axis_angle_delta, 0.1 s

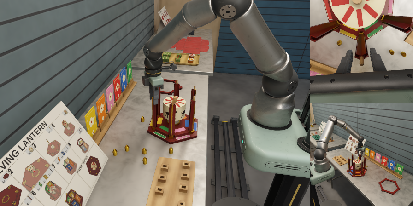R 512 -31 998, 0 0 -100, -53 85 0, 37. Base. Camera 322 841 1514, 18 -84 -52, -98 -21 0

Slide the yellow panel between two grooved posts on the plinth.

position: 0.0 0.1 2.5; rotation: -0.22 -0.97 -0.03 0.1
